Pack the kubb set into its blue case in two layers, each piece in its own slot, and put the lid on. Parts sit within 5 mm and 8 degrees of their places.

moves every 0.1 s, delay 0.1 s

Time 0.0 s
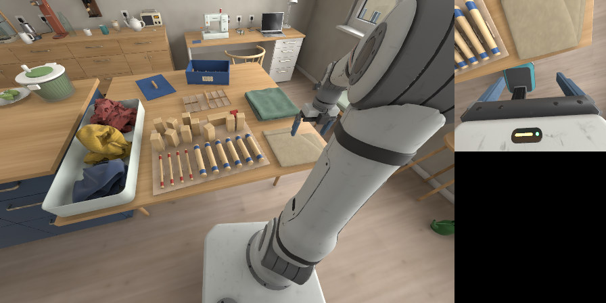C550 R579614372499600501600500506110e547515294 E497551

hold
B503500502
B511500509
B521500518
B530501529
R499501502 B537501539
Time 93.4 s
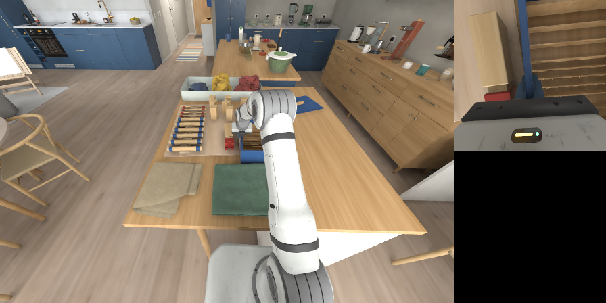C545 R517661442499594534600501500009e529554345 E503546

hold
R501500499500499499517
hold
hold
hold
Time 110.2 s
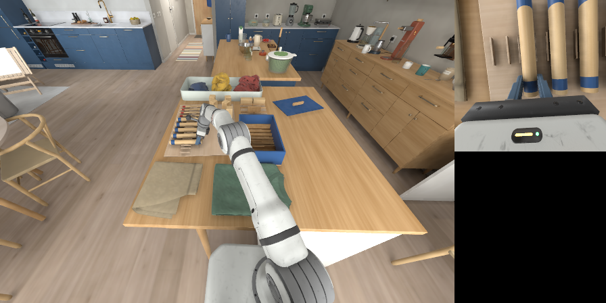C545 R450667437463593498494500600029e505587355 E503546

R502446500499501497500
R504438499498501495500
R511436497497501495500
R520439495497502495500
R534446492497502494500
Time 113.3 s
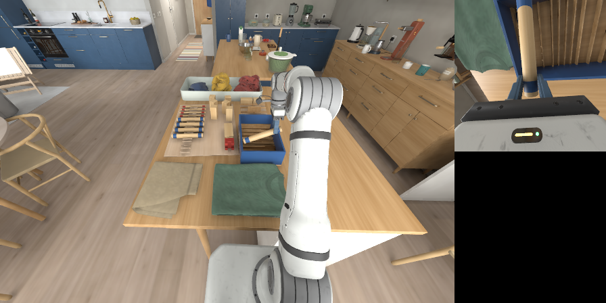C545 R558628414506598481508518598029e547543336 E503546

R500539500
R500535499
R500529499
R500525500
R502524500499499500500
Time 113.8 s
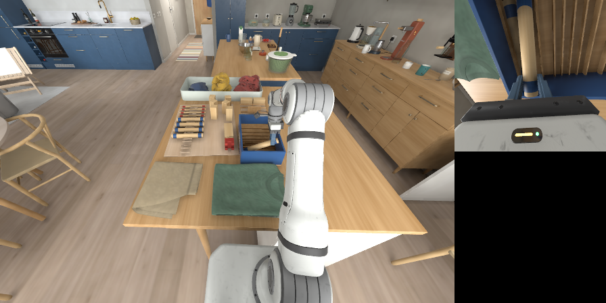C545 R558647414506598481508518598029e547549342 E503546

R504523499499498500500
R505521499499497501500
R505521500499497500500
R504519500499497499500
R502517500500497499500
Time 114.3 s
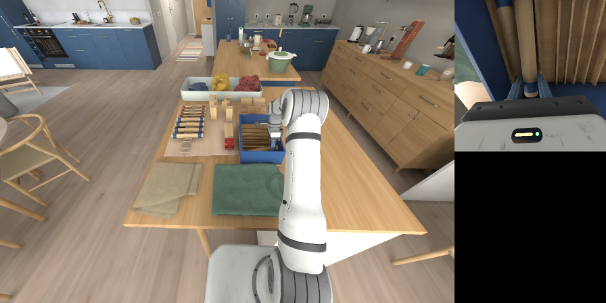C545 R560659414505598479504520598029e549555346 E503546

R501514499500497500500
R500513499
R500508500
R500504500500499499500
hold
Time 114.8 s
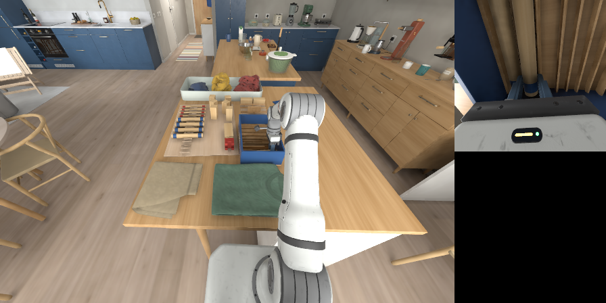C545 R560665414505598479501521598029e549558348 E503546

hold
hold
R500500499500500499515
R500500499500500499506
hold
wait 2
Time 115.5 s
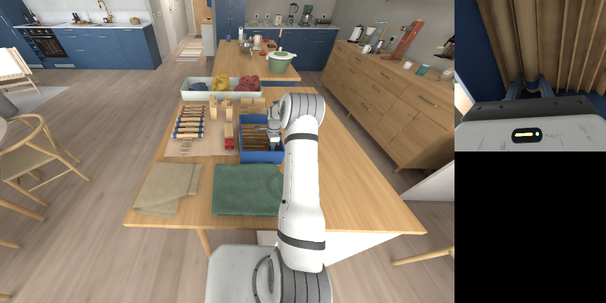C545 R560665414506598480501520598035e549558348 E503546

hold
R500493500
R500478501
R500461501502500500500
R500449500503500501500
R500444500504500501500
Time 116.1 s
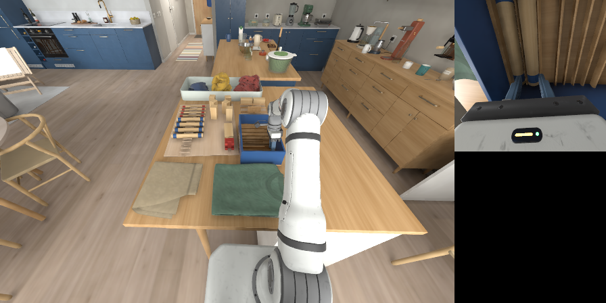C545 R560657414506598481501519598035e549554345 E503546

R500442500504500501500
R499442498504500501500
R499443495504500502500
R498451485504500502500
R496464471504500501500
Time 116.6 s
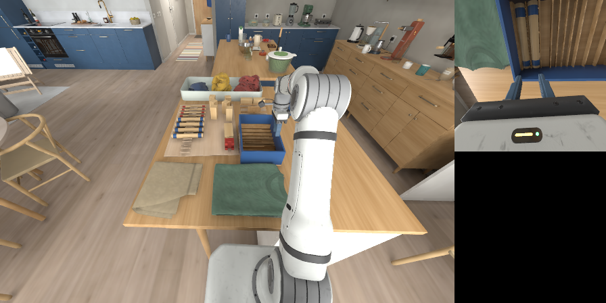C545 R560626414504599488500512599035e548539332 E503546

R495479465503500501500
R495491469502500501500
R497499480
R498501491500500500500
hold
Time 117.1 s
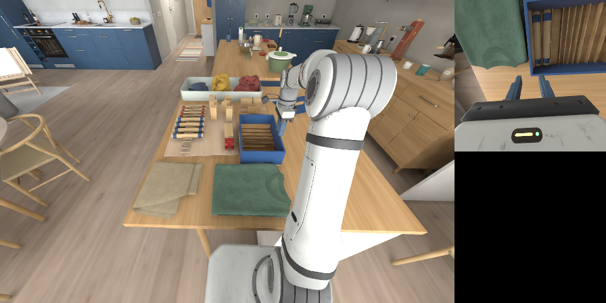C545 R558616399502600494500506600035e547527316 E503546

R500500500
hold
B499500502
B498500507
B496500515
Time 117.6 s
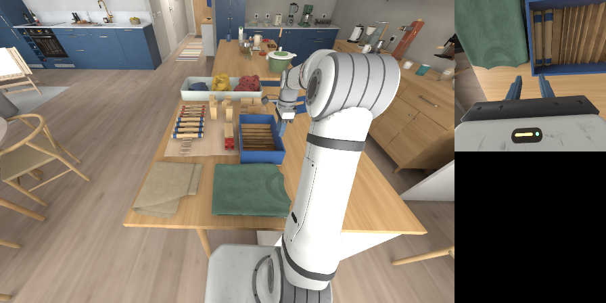C545 R558616399502600494500506600035e547527315 E503546

B493500526
R499499499 B491500536
B489501545
B486501555
R499500499 B484501566
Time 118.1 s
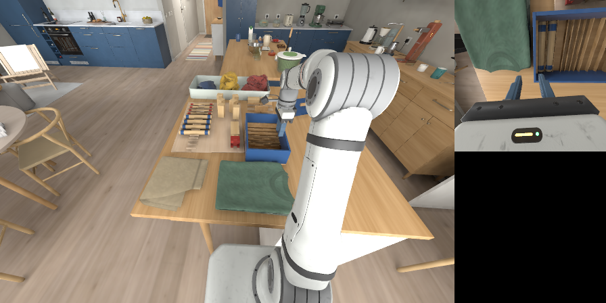C545 R558616399502600494500506600035e547527315 E503546

B483502576
B480502585
R500499500 B478503596
B478504605
B477504616
